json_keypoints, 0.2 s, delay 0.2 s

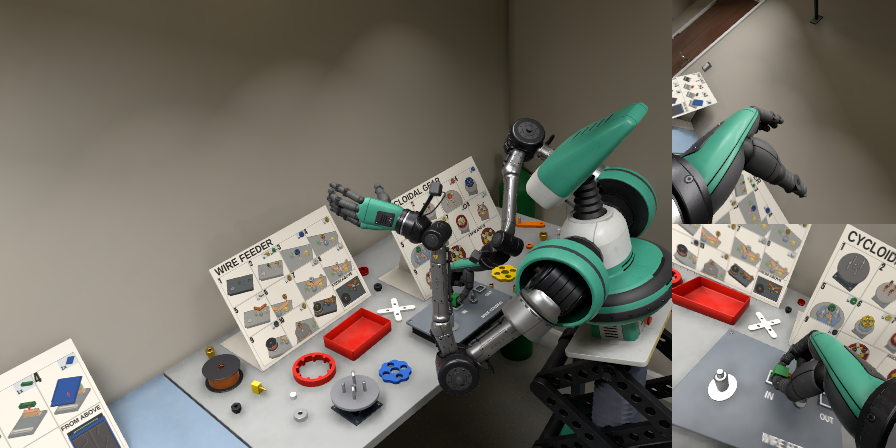R 384 101 75, 12 27 -95, 97 -23 6, 3, tips 17 33 124, 18 58 126, 6 45 63, -10 43 56, -22 42 51. L 505 329 487, 86 -49 15, -44 -85 -29, 96, tips 15 12 123, 21 -106 124, 4 -106 125, -13 -107 122, -28 -104 102. Base. Camera -353 1464 1169, 56 -68 -48, -81 -58 -12
{"right": {"points": [369.3, 68.8, 189.7, 372.6, 103.9, 74.4, 395.4, 98.6, 75.8], "thumb": [16.6, 33.2, 123.8], "index": [18.3, 58.4, 125.8], "middle": [6.3, 44.8, 63.0], "ring": [-10.0, 43.2, 55.7], "little": [-21.7, 41.5, 51.3]}, "left": {"points": [401.6, 387.9, 469.2, 479.3, 279.6, 470.2, 530.1, 378.5, 503.3], "thumb": [15.1, 12.0, 123.1], "index": [21.1, -105.6, 124.2], "middle": [4.0, -106.2, 125.3], "ring": [-12.6, -106.9, 121.5], "little": [-28.1, -104.4, 102.2]}, "base": [0.0, 0.0, 0.000]}

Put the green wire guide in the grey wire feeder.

{"right": {"points": [364.6, 70.7, 189.2, 372.7, 105.3, 74.2, 392.0, 100.2, 75.7], "thumb": [19.6, 48.2, 118.8], "index": [18.5, 41.3, 118.7], "middle": [6.3, 44.8, 62.9], "ring": [-10.1, 43.5, 55.5], "little": [-21.2, 41.5, 51.3]}, "left": {"points": [401.6, 387.9, 469.1, 479.3, 279.6, 470.1, 530.1, 378.5, 503.2]}, "base": [0.0, -0.1, 0.000]}
